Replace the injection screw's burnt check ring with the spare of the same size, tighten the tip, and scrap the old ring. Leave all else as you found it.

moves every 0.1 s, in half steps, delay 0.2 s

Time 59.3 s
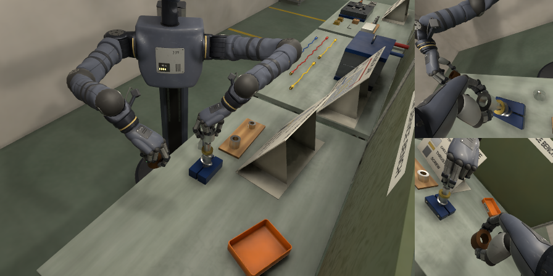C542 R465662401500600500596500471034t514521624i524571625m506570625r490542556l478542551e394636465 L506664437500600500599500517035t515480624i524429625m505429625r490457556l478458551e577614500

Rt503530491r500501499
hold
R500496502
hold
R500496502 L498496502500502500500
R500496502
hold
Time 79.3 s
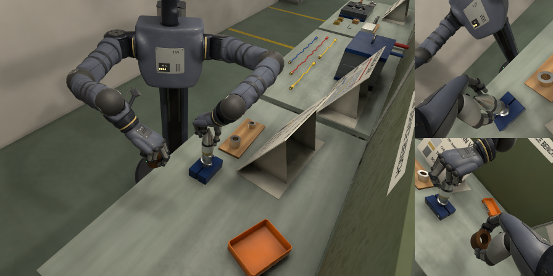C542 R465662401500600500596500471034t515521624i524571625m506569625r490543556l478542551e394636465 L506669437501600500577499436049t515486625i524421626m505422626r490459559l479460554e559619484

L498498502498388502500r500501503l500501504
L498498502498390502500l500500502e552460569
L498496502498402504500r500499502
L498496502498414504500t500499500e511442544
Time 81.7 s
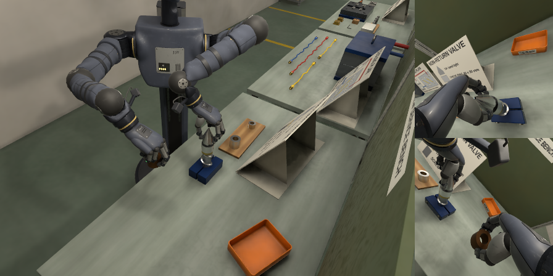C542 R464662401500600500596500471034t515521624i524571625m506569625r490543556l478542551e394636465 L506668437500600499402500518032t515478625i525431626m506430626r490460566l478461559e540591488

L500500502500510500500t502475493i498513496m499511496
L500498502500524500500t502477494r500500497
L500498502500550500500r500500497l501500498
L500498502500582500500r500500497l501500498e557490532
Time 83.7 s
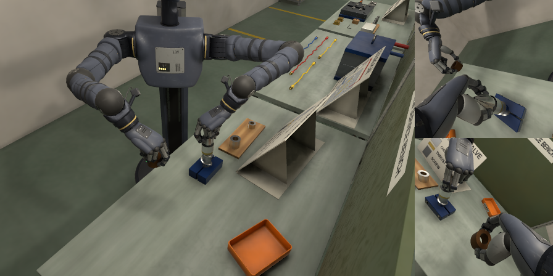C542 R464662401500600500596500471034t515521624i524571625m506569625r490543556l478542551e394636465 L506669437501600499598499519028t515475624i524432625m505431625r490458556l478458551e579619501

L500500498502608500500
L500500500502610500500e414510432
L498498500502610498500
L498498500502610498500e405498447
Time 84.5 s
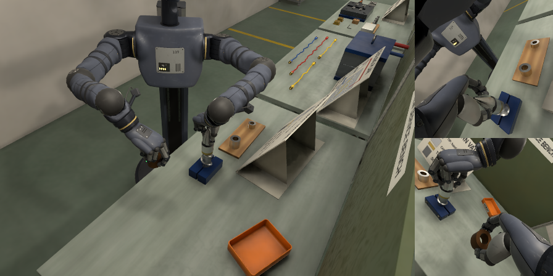C542 R464662401500600500596500471034t515521624i524571625m506569625r490543556l478542551e394636465 L506669437499600500524500403029t515476624i524433625m507431625r490457556l478458551e549622478

L498498502500482498500t499503500i500497500m500497500
L500500502500440500500t499503500i500495500m500496500r500500501e540494517
L500500500500406500500t500508500i499490500m500493500r500501502l500501501
L502498502500390500500t501506500i499492500r500502506l501502505e585494544
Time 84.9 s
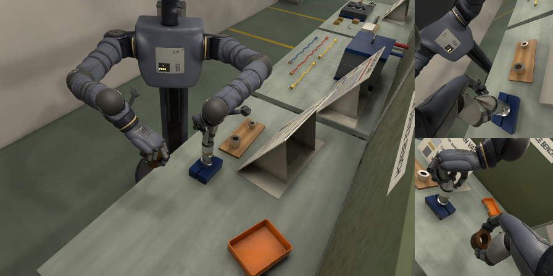C542 R464662401500600500596500471034t515521624i524571625m506569625r490543556l478542551e394636465 L506669437500600500528500404036t514479624i525429625m507428625r490457556l478458551e548620478

L502498502500388500500r500501504l500502504
L500496502500388502500i500499500r500501506l501502506e588486564
L500498502500388502500r500501505
L500498502500388502500r500501505l501500504e570474572
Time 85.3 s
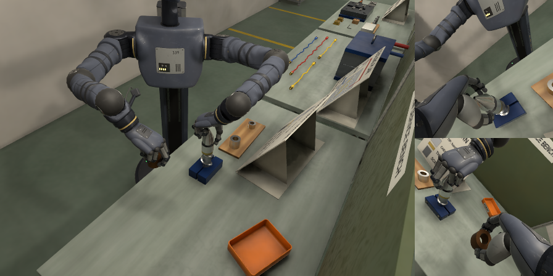C542 R465662401500600500596500471034t515521624i524571625m506569625r490543556l478542551e394636465 L506669437501600500588499453049t515485624i524421625m507422625r490459561l478460555e564619487

L500498502498392502500r500500502l500500502
L500498502498402502500r500500501e530450557
L498498502498414502500
L498498500498422502500
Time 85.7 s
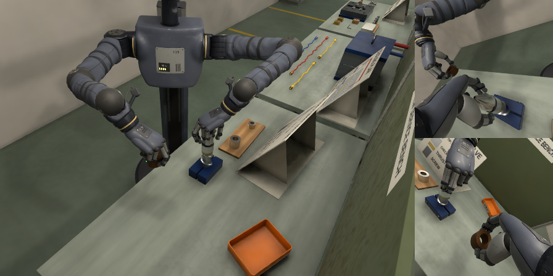C542 R465662401500600500596500471034t515521624i524571625m506569625r490543556l478542551e394636465 L506669437501600500592499540049t515486624i524421625m507422625r490460566l479461559e579610504

L498498500500430502500e475424525
L500498502500434500500
L500498502500436500500e452426511
L498498502500434500500e464458499
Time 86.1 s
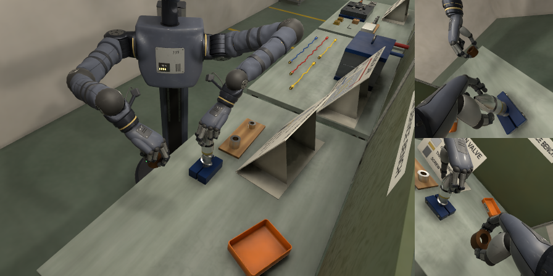C542 R464662401500600500596500471034t515521624i524571625m506569625r490543556l478542551e394636465 L506669437500600500563500578049t515486624i524421625m507422625r490460566l479461559e577599509

L498500500500432500500e476488485
L500500498500430500500e483508474
L500500500500420500500e481522459
L500500500500402500500e466530441
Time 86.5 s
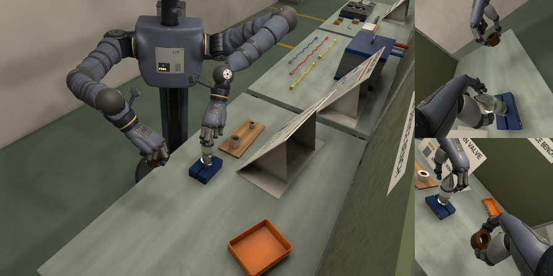C542 R464662402500600500596500471034t515521624i524571625m506569625r490543556l478542551e394636465 L506669437500600500518500598049t515486624i524421625m507422625r490460566l479461559e569589509

L498500500500392500500
L498500500500388500500t500499500i500501500m500501500
L498500502500388498500t500495500i500505500m500505500
L498500502502390498500
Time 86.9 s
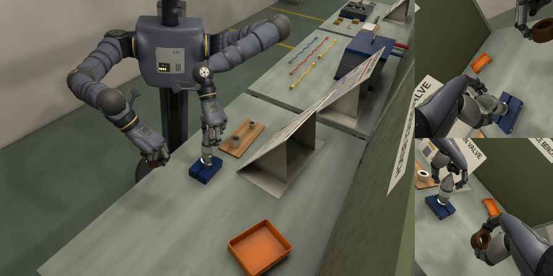C542 R465662401500600500596500471034t515521624i524571625m506569625r490543556l478542551e394636465 L506669437499600499439500579049t515486624i524421625m507422625r490460566l479461559e557592495

L498500502502408500500t500495500i500505500m500505500e427504464
L500500502502436500500t500496500i500505500m500505500
L500500502502464500500t500496500i500505500m500505500
Lt500496500i500505500m500505500
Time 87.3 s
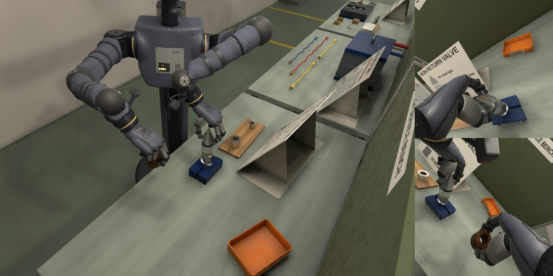C542 R464662401500600500596500471034t515521624i524571625m506569625r490543556l478542551e394636465 L506669437500600499403500524038t515480624i524427625m507428625r490460566l479461559e542593487

Lt500496500i500505500m500502500
L500500502500500500500t500501500i500505500m499500500
Lt500494499i499502499m499503499
Lt501485496i499506498m499508497r500500498l500499498
L500500502500510500500t501486497i499505498m500507498r500500497l501500497
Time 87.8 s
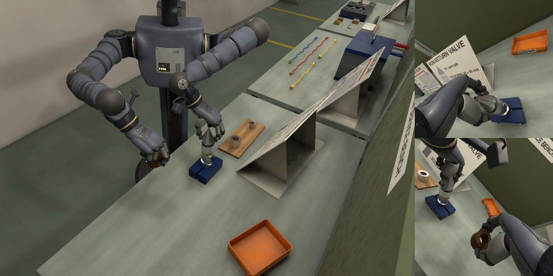C542 R464662401500600500596500471034t515521624i524571625m506569625r490543556l478542551e394636465 L506669437500600500402500518033t515479625i524432626m506430626r490460566l479461559e541593487

L500498502500524500500t501485497i499507499m500507498l501499497
L500498502500552500500t501485497r500500497l501499497
L500498500500584500500t500485496i499508498r500500497e559490532
L502498500500604500500t500484496m500508497l500500498
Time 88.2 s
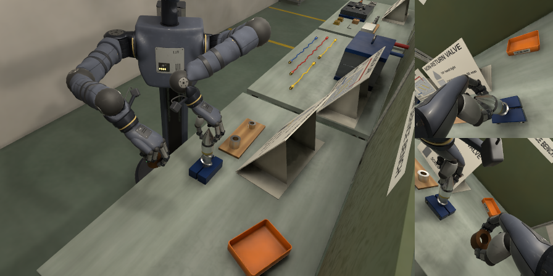C542 R464662401500600500596500471034t515521624i524571625m506569625r490543556l478542551e394636465 L506669437500600500407500538030t516476624i524431626m506432625r490460563l479460556e545593489

L502500500500610500500i499509498r500500497l500500498e593510549
L500498500500608502500t501481495i499510498m500509497l500500498
L500498502500608502500t501479494i499511497m500509497r500499497l500499498e595536551
L500498502500602500500l500499498
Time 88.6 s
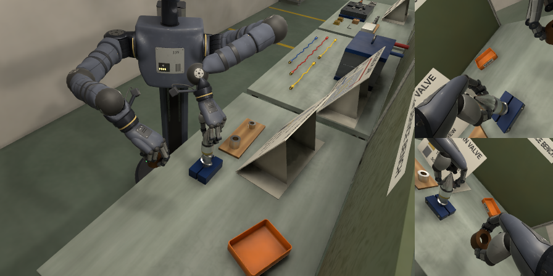C542 R464662402500600500596500471034t515521624i524571625m506569625r490543556l478542551e394636465 L506669437500600501463500593029t515476624i524432625m506432625r491460559l479460553e564595498

L500498502498592500500t501479494
L498498502500586502500m500510496r499499499l500499499e549538529
L500498502500580502500
L500498502500576500500
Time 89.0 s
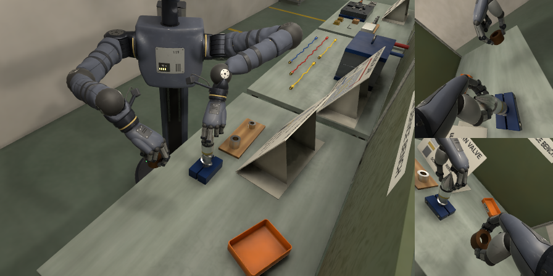C542 R464662401500600500596500471034t515521624i524571625m506569625r490543556l478542551e394636465 L506669437500600500525500597029t515476624i524432625m506432625r491459557l479459552e576601505

L500498502500576500500r500499499
Rt501530491i497483495 L500498502500578500500
L500498502500578500500
L500498502500584500500
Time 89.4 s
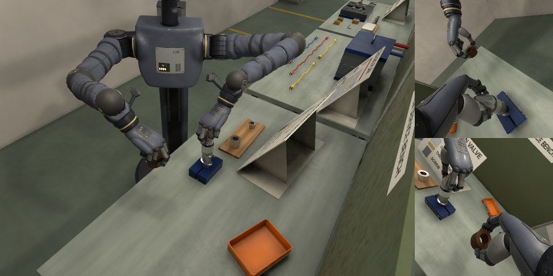C542 R464662401500600500596500471034t515521624i523571625m506569625r490543556l478542551e394636465 L506669437500600500574500567029t515476624i524432625m506432625r490458556l478458551e582610507

L500500502500594500500
L500500502500602500500e454528443
L500500502500606500500
L500500502498610500500
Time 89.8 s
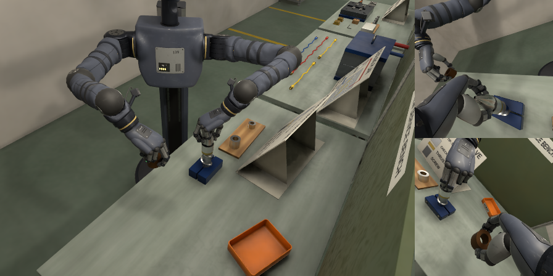C542 R464662401500600500596500471034t514521624i522571625m506569625r490543556l478542551e394636465 L506669437500600500600500498029t515475624i524432625m506432625r490458556l478458551e576622496

L500498502500610500500e416508436
L500498502500610498500
L500500502500610498500e409498451
L500498504500600498500t501486497i499507498m500506498
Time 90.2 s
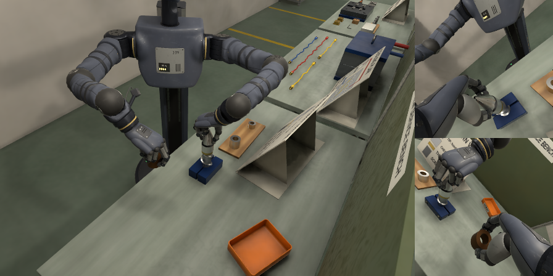C542 R464662401500600500596500471034t514521624i522571625m506569625r490543556l478542551e394636465 L506669437500600500567500426029t515476624i524432625m506432625r490458556l478458551e559624482

L500498504500574498500t500497500i500502500m500501500e445480480
L502498502500544498500t500501500i500499500m500499500e466468495
L502498502498512498500t499502500i500497500m500497500
L502500502500478500500t500503500i500496500m500496500
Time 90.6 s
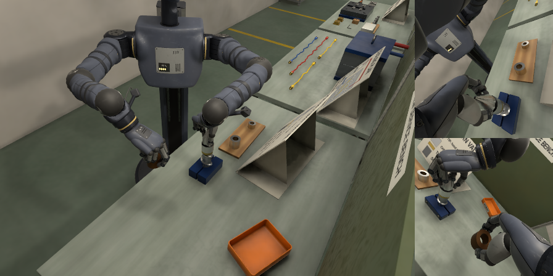C542 R464662401500600500596500471034t514521624i522571625m506569625r490543556l478542551e394636465 L506669437499600500519500402030t515477624i524431625m506432625r490458556l478458551e548623477

L502500502500434500500t500504500i500494500m500494500r500500501l500500501e547500519
L502500500500402500500t500507500i500493500m500492500r500500503l501502503e573494534
L502498502500390500500r500501503l500501503
L502498502500388500500t500503500i499496500r500502507l500502505e590490557
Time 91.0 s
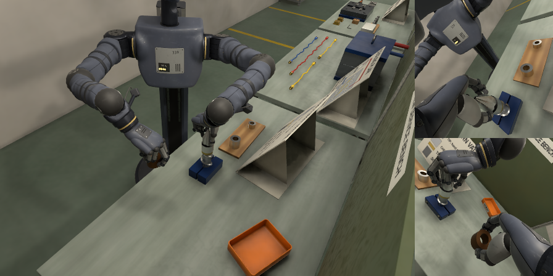C542 R464662401500600500596500471034t514521624i522571625m506569625r490543556l478542551e394636465 L506669437500600500547500412040t515481624i524426625m506426625r490458557l478458552e551621479

L500498502498388500500m501499500l500501503
L500498502498388502500e582480572
L500498502498388502500r500500502l501500502
L500498502498392502500r500500502e550460567
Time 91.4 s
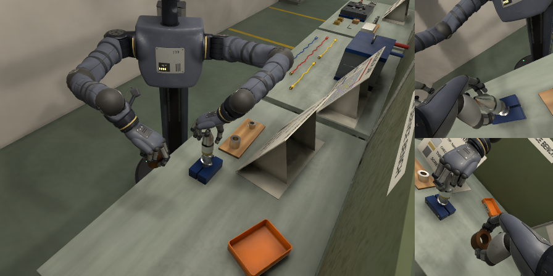C542 R464662401500600500596500471034t514521624i522571625m506569625r490543556l478542551e394636465 L506669437501600500597499475049t515485624i524421625m506421625r490460564l478461556e569618491

L500498502498404502500
L498498502498416502500l500500502
L498498500498424502500e491432532
L498498500498430502500
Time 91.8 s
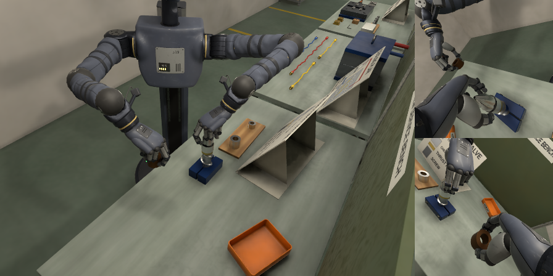C542 R465662402500600500596500471034t514521624i522571625m506569625r490543556l478542551e394636465 L506669437501600501587499549049t515485624i523421625m507422625r490460566l479460558e579610504

L500498502500434500500
L500498504500436500500e464446507
L498498502500434500500e476476495
Ri499483495m500486494 L498500500500430500500e485500482
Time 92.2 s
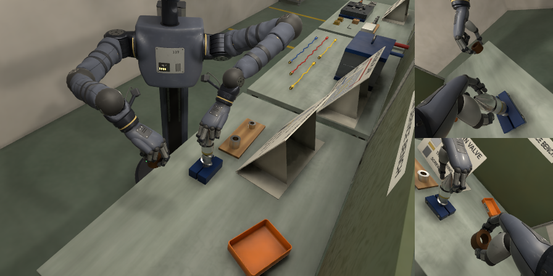C542 R464662401500600500596500471034t514521624i522571625m506569625r490543556l478542551e394636465 L506669437500600500547500588049t515485624i523421625m507422625r490460566l479461560e573593510

L500500498500426500500e485514468
L500500498500414500500e471518455
L498500500500400500500
L498500500500390500500
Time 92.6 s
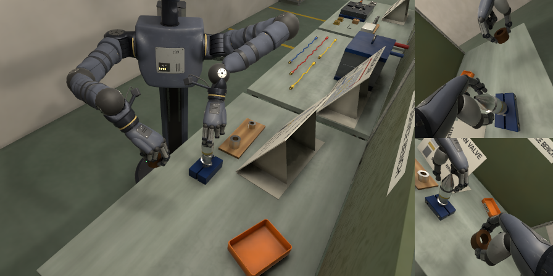C542 R465662401500600500596500471034t514521624i523570625m506569625r490543556l478542551e394636465 L506669437500600500501500600049t515485624i523421625m507422625r490460566l479461560e571594506

L498498500500388498500t500497500i500502500m500502500
L498500502502388498500t500495500i500505500m500505500e401484451
L498500502502390500500t500495500
L500500502500412500500t500495500i500505500m500505500
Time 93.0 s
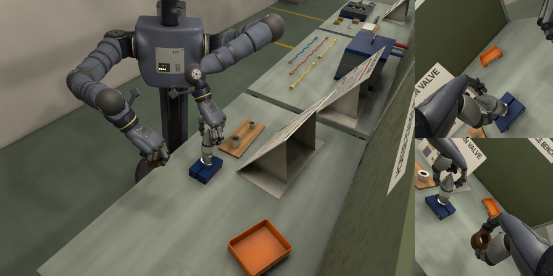C542 R464662401500600500596500471034t514521624i524570625m506569625r490543556l478542551e394636465 L506669437500600499428500570047t515484625i523422625m507422625r490460566l479461560e556592495

L500500502502442500500t500496500i500505500m500505500
L500500502502470500500t500496500i500505500m500505500
Lt500496500i500505500m500505500
Rt504530491 Lt500501500i500505500m500502500
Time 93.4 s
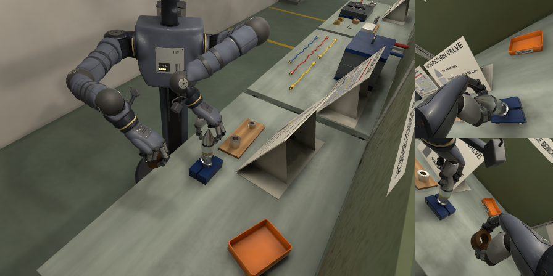C542 R464662401500600500596500471034t514521624i524570625m506569625r490543556l478542551e394636465 L506669437500600500402500520035t515479625i523428625m507429625r490460566l479461560e542592487

Lt500493499i500503500m499503499
Lt501484496i499506498m499506497r500500497l500500498
Lt502479494i499508497m499509496l501500497
Lm500509497r500500497
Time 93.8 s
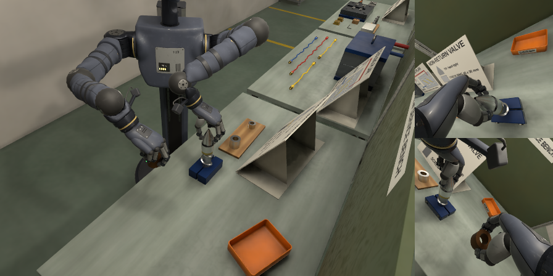C542 R464662401500600500596500471034t515521624i524570625m506569625r490543556l478542551e394636465 L506669437500600500402500518032t515478625i524431626m506431625r490460566l479461560e541593487

L500500502t502480495i499510498m500510497r500500497l501499498
Lm500511497r500500497l501500498
Lt502480495l500500498
Lt501479494i498510497r500500497l500500498
Ll500500498
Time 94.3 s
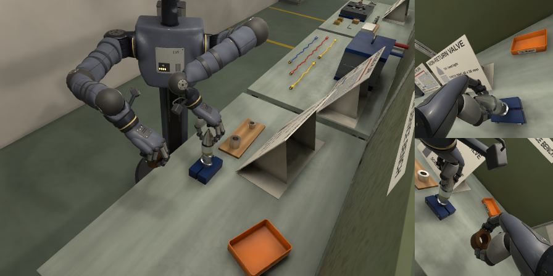C542 R464662401500600500596500471034t515521624i524570625m506569625r490543556l478542551e394636465 L506669437500600500402500519029t515475624i524431625m506431625r490460561l479460556e541593487

L498500502500506500500t502478493i498511497m500511496r500499497l500499498
L498500502500520500500l500499498e508492508
L500500502500542500500
L500500500500574500500
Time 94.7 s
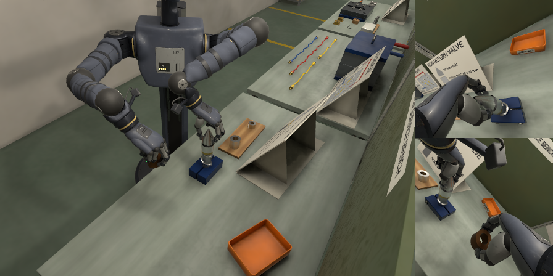C542 R464662401500600500596500471034t515521624i524570625m506569625r490543556l478542551e394636465 L506669437500600500402500522029t516475624i523431625m506431625r490460558l479460553e541593487

L500500500500598502500t500478494r499499499l500499499e577494538
L500500502500608502500
L500500502500610500500
L500500500500610500500r500498499e597532551
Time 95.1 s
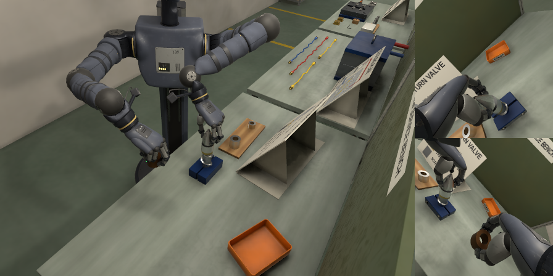C542 R464662402500600500596500471034t515521624i524570625m506569625r490543556l478542551e394636465 L506669437500600500432500573029t516475624i523431625m506431625r490459557l478458552e551591493

L500500502500604502500
L500500502500594502500
L500500500500588500500e553538531
L500500500500582500500
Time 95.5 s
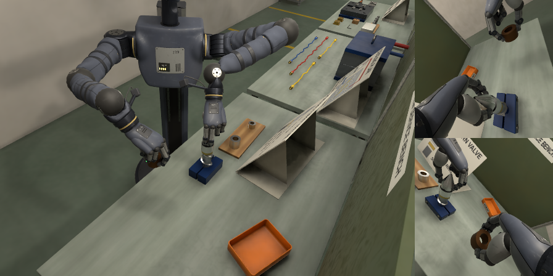C542 R465662401500600500596500471034t515521624i524570625m506569625r490543556l478542551e394636465 L506669437500600500513500599029t516475624i523432625m506431625r490457556l478458551e574600505

L498500500500578500500e536556507
L500500500500576500500e532582493
L500500500500578500500e522592483
L500500500500582500500
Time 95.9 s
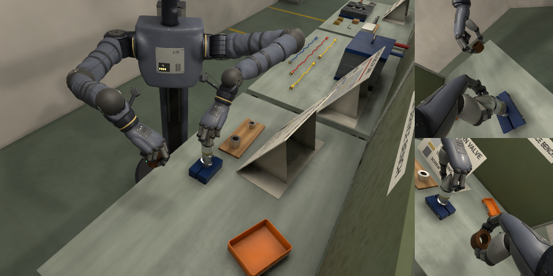C542 R464662402500600500596500471034t515521624i524570625m506569625r490543556l478542551e394636465 L506669437501600500561500580029t515476624i523432625m506432625r490457556l478458551e580607507

L500500500500586500500
L500500500500594500500
L500500500500602500500
L500500500500608498500
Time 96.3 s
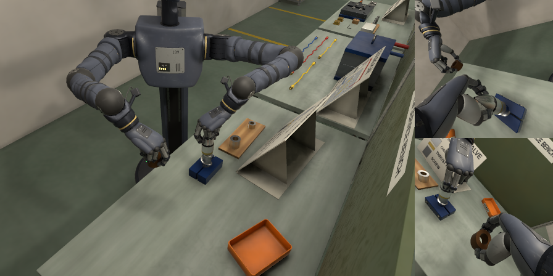C542 R464662402500600500596500471034t515521624i524570625m506569625r490543556l478542551e394636465 L506669437500600500596500529029t516475624i523432625m507432625r490457556l478458551e582622502

L500500500500610498500e420510428
L498500500502610498500
L498500500500610498500t499478493e406498437
L498500500500612498500
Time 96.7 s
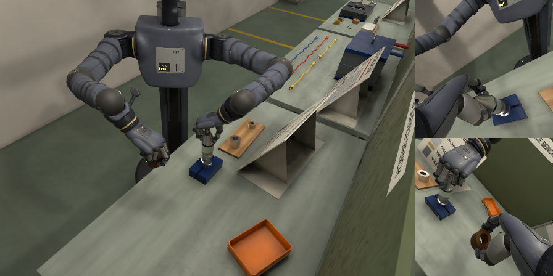C542 R464662401500600500596500471034t515521624i524570625m506569625r490543556l478542551e394636465 L506669437499600499588500452028t516475624i523432625m507432625r490457556l478458551e570628489

L498500502500606496500t499484496i499508498m500508498e413474462
L498500502500578496500t500496499i500502499m500502499e437460478
L498500500500548496500t500501500i500499500m500499500e458458493
L500500502500516496500t500502500i500498500m500497500
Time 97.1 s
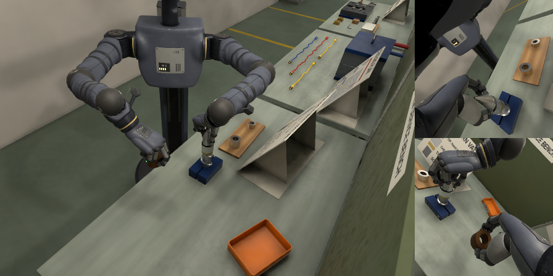C542 R465662401500600500596500471034t515521624i524570625m506569625r490543556l478542551e394636465 L506669437498600500529500404029t516476624i524432625m507432625r490457556l478458551e552626478

L500498500500482496500t499503500i500497500m500496500
L500498500498440498500t499504500i500495500m500495500e540494517
L502500500498406498500t499508500i500490500m500493500r500501502l500500503
L504498502500390498500t499506500i500492500m500494500r500502506l501502505e587496544
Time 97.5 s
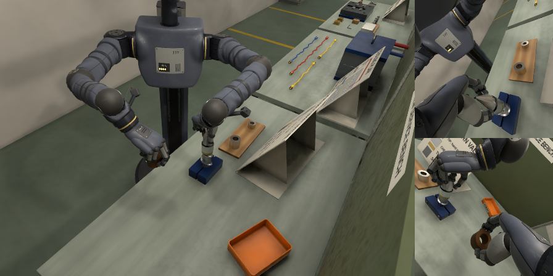C542 R464662401500600500596500471034t515521624i524570625m506569625r490543556l478542551e394636465 L505670437500600500536500407037t517480624i524428625m507428625r490457556l478458551e550621479

L502498504500388500500i500496500r500502505l501503504e590486557
L502498502500388502500t499501500r500503504l501502504
L500498502500388502500r500502503l500500503e582482570
L500498502500388500500r500501503l500500503
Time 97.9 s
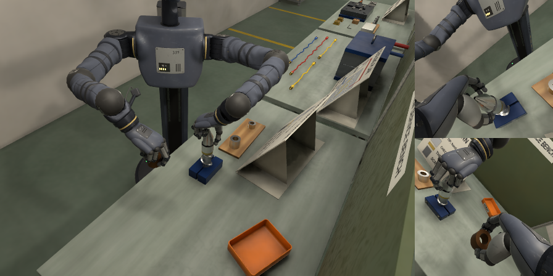C542 R465662401500600500596500471034t515521624i524570625m506569625r490543556l478542551e394636465 L506670437501600500589499454049t516485624i524421625m507422625r490459561l479460556e564619487

L500498502498392500500e552460567
L500500502498404502500r500500502
L500498502498414502500r500499501e511442544
L498498502498422500500r500499501
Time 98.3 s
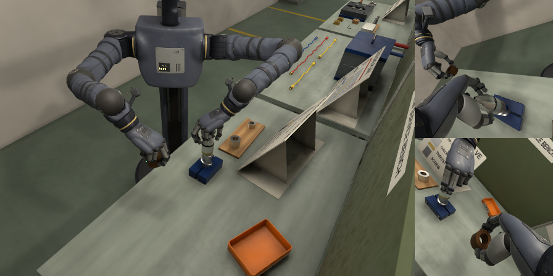C542 R465662402500600500596500471034t515521624i524570625m506569625r490543556l478542551e394636465 L506670437500600500592500540049t515486624i524421625m507422625r490461564l479461559e580612504

L498498502498430500500r500499501e469414525
L500500502500434500500
L500498502500436500500
L500498500500434500500e460454499
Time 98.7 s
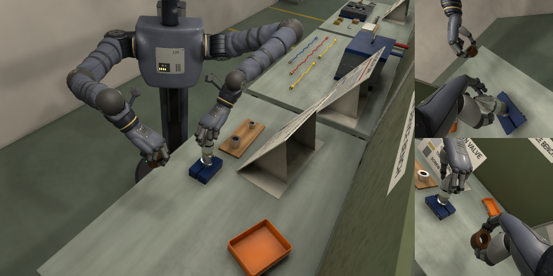C542 R464662401500600500596500471034t515521624i524570625m506569624r490543556l478542551e394636465 L506670437500600500563500578049t515486624i524421625m507422625r490460565l479461559e577599509

L500500500500432500500e478490485
L500500498500430500500e487510474
L500500500500420500500e481522459
Rt502530490m500487495 L500500500500402500500e464524445
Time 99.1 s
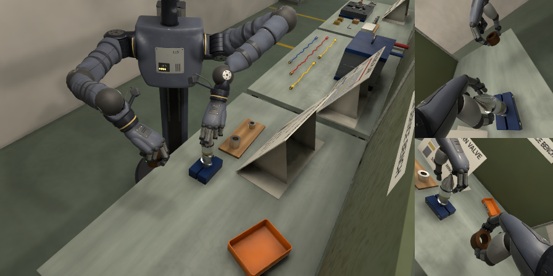C542 R464662402500600500596500471034t515521624i524570625m506569624r490543556l478542551e394636465 L506670437500600500518500598049t515486624i524421625m507422625r490460566l479461559e569589509

L498500500500392500500
L498500500500390500500t500499500
L498498502500388500500t500495500i500505500m500505500e401486451
L498500502502388500500
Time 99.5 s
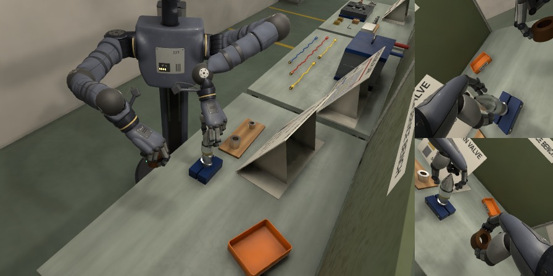C542 R465662401500600500596500471034t515521624i524570625m506569625r490543556l478542551e394636465 L506669437499600499448500585049t515486624i524421625m507422625r490460566l479461559e561592498

L498500502502406500500t500495500i500505500
L500502502502436500500t500496500i500504500m500504500e451506477
L500500502502464500500t500496500i500504500m500504500
Lt500496500i500504500m500504500
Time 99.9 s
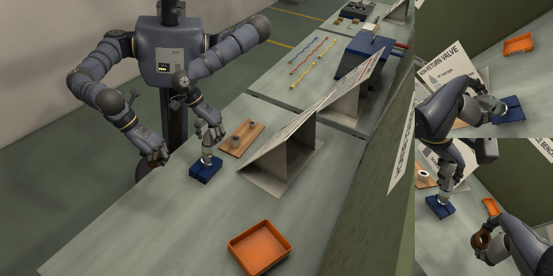C542 R464662401500600500596500471034t515521624i524570625m506569625r490543556l478542551e394636465 L506669436500600499403500524038t515480625i524427625m507427625r490460566l479461559e541591488

Lt500496500i500504500m500504500
L500500502t500495500i500504500m500499500
Lt500495499i499501500m500502500
L500500502500510500500t501487497i499505499m499506498r500500498l500500498
L500500502500524500500t501479494i499509498m499511497r500500497
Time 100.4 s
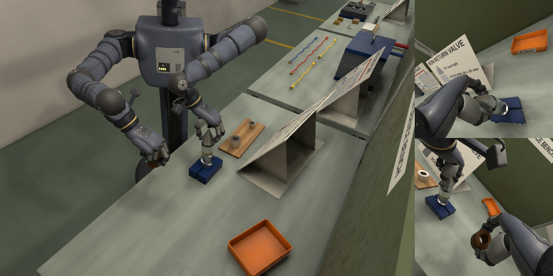C542 R465662401500600500596500471034t515521624i524570625m506569625r490543556l478542551e394636465 L506669437500600500402500518032t515477625i524430625m507430625r490460566l479461559e540592487

L500500500500554500500t501478493i499511497m499511496l501500497
L502500500500586500500t501478493i499513497m500512496r500500497
L502498500500602500500r500500497l501499498e581496540
L500498500500608500500l501499498
